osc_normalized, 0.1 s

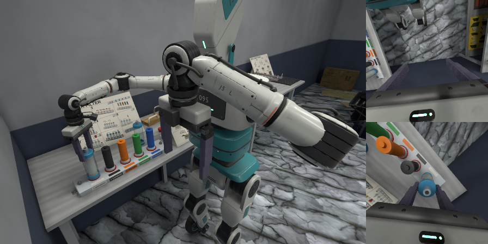R 535 -367 969, 0 0 -100, 79 61 0, 57. L 406 170 1186, 0 0 -100, 0 100 0, 128. Base. Camera 669 468 1516, -58 -66 -48, -74 67 -2

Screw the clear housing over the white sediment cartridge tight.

[0.000, 0.000, 0.000, 0.000, 0.001, -0.042, 0.16, 0.000, 0.000, 0.000, 0.000, 0.000, 0.000, -1.00, 0.000, 0.000, 0.000]
